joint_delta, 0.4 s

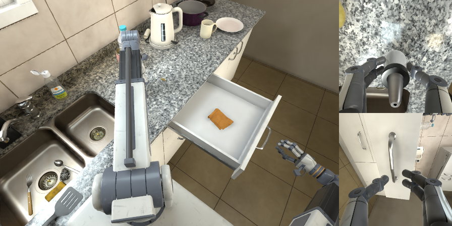R joints 24 61 230 78 -93 -123, 633 -167 825, 26 95 -16, 1 17 99, 27, tips 0 -23 146, 12 22 147, -12 22 146. L joints 44 94 124 0 -94 46, 441 547 973, 0 -1 -100, 0 -100 1, 42, tips 0 30 145, 12 -28 146, -12 -29 147. Torso joints 675. Camera 19 44 1634, 46 34 -82, 60 -80 0

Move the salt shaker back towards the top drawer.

R500500500500500500501t500500500i500499500m500501500 L417495504502505582485t500487497i500509498m500511498
